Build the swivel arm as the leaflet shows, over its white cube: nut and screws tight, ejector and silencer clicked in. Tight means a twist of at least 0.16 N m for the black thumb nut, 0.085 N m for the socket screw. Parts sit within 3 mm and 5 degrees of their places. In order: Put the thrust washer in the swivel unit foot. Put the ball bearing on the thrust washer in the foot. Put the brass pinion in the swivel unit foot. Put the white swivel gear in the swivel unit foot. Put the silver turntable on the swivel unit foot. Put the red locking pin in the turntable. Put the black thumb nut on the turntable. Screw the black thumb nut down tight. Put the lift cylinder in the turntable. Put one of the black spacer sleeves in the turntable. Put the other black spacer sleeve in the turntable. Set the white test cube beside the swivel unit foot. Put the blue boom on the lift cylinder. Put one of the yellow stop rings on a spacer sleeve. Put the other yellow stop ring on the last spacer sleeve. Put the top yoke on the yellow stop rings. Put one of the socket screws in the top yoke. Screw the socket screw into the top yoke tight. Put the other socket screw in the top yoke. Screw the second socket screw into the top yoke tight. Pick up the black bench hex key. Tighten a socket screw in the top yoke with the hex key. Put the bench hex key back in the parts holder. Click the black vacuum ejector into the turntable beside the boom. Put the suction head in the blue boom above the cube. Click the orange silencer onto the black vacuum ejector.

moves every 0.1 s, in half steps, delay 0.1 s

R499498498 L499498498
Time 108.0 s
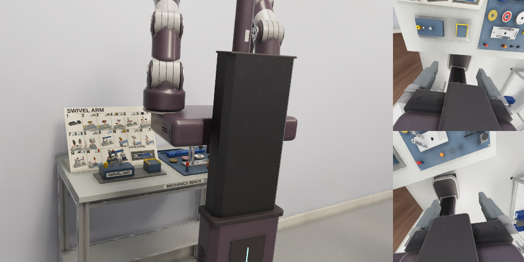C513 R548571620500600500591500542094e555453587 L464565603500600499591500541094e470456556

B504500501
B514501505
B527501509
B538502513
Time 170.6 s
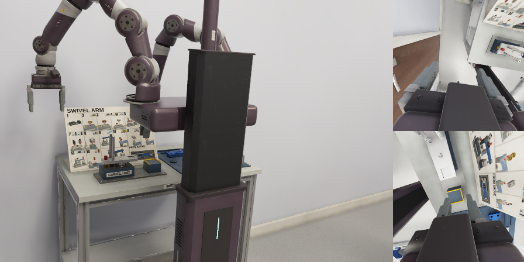C513 R451601625490599495457500590039e482479621 L365565558500600499586500551094e412455554

R592532565498506505500
R592530565498504505500
R590530564499504504500
R588532565499506504500
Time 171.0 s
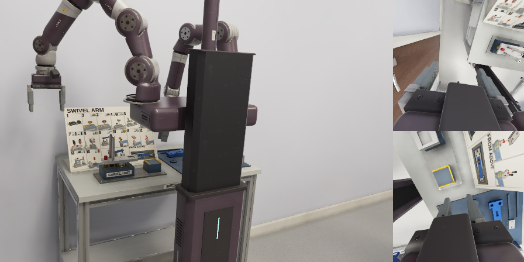C513 R467607638486599493460501592039e495485629 L366565558500600499586500551094e412455554

R588532565499506504500
R590530564500506506500
R588530565500506506500
R589532567499506504500
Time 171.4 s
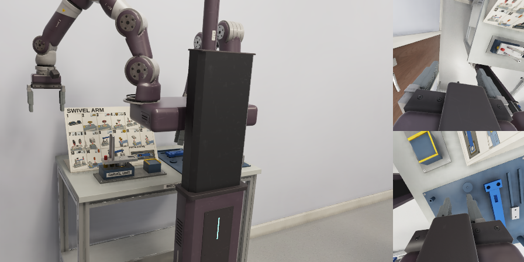C513 R486614652481598492463501593039e511493636 L365565558500600499586500551094e412456554

R589532569499506504500
R589530569499506504500e559534549
R588530565501506504500
R588530565501506504500
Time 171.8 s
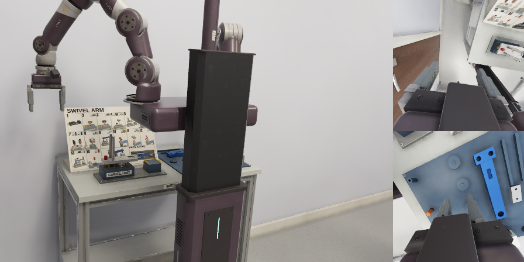C513 R507622669475596491468501595039e528503649 L366565558500600499586500551094e413456554

R586532565499506504500
R575536557499504503500
R562538544501504502500
R534528526
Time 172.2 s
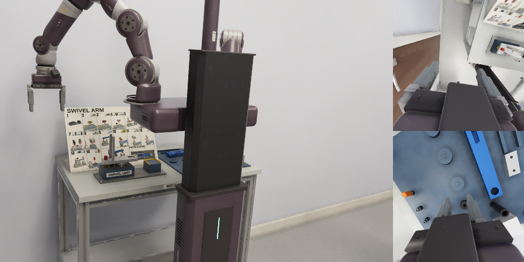C513 R522628681471595491471501596039e538511655 L366565558500600499586500551094e413456554

R511516509
R503506501
hold
hold
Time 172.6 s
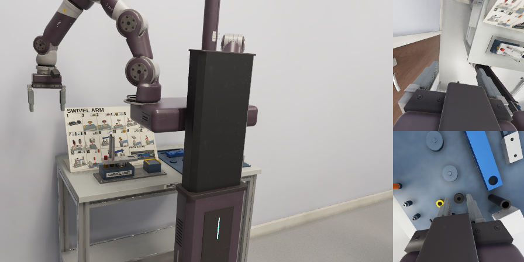C513 R526632685471595492472500596039e541516657 L366565558500600499586500551094e413456554

hold
hold
hold
R499498498
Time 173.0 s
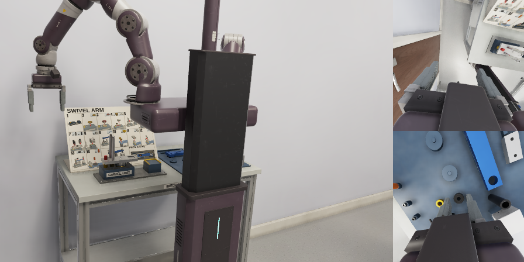C513 R526632685471595492472500596039e541516657 L366565558500600499586500551094e413456554

hold
hold
hold
R499508498
R499518496
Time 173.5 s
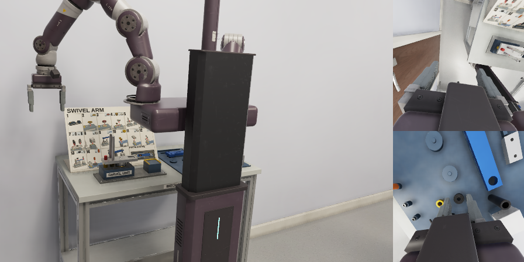C513 R526633685471595492472500596039e541517657 L366565558500600499586500551094e413456554

R501522496
R502520499500500500500
hold
R501502497
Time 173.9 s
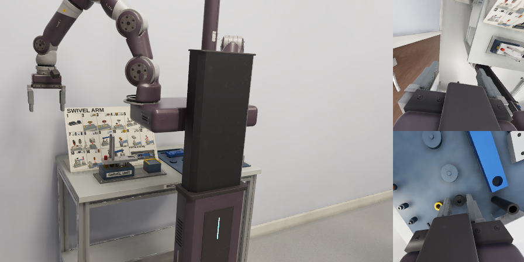C513 R526637684471595491472500596039e541521658 L366565558500600499586500551094e413456554

hold
R500498500500500500482
R500498500
hold
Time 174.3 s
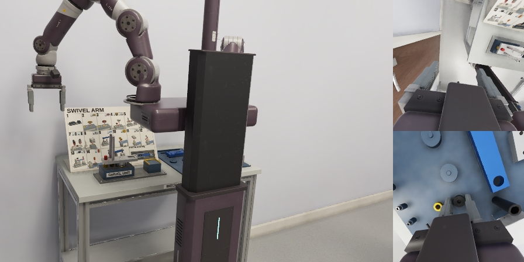C513 R526637684471595491472500596026e541521658 L366565558500600499586500551094e413456554

hold
R502500499500500500493
R502500499500500500504
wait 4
R501484497
R496468495500498500500
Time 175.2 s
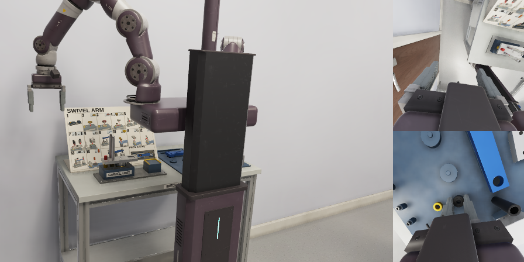C513 R526637684471595491472501596026e541520657 L366565558500600499586500551094e413456554

R473460478500492500500
R449460456500482500500
R432462443501476502500
R423464436499474503500
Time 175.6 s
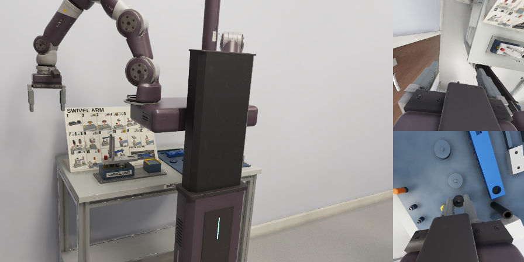C513 R520630680472596490466500594026e536513655 L366564558500600499586501551094e413456554

R420466435498472501500
R420466433498472501500
R420466433499472503500
R420466435499472503500
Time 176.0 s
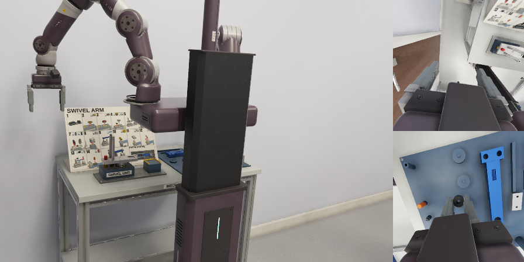C513 R501622664476596484446500584026e521502645 L366565558500600499586501551094e413456554

R420466435497472503500
R420466435497472503500
R420464433499472503500
R420464433499472503500
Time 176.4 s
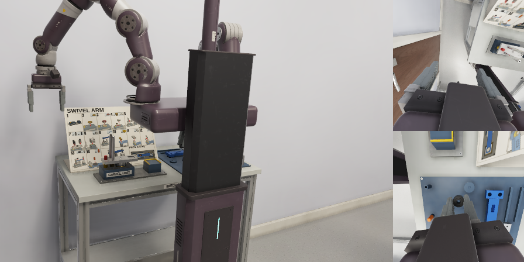C513 R484615650480596479430500571026e510495636 L366565558500600499586501551094e413456554

R420466435499472503500
R420466435498472501500
R420464435496472501500
R421464436497472503500
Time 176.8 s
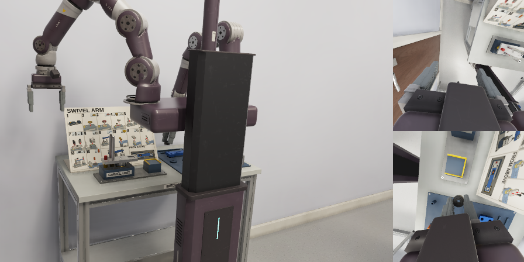C513 R466608635485596476416500555026e499490627 L366565558500600499586500551094e413456554

R421464436499474503500
R422464434498472501500
R423466436498472501500
R421466436499472503500
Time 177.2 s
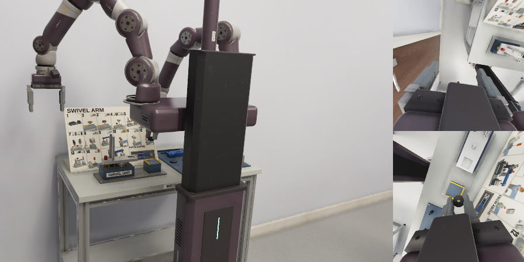C513 R449600621490596473407501536026e490488619 L365565558500600499586500551094e413456554

R421464436499474503500
R421466436498474501500
R423476438498472501500
R429492442499474503500
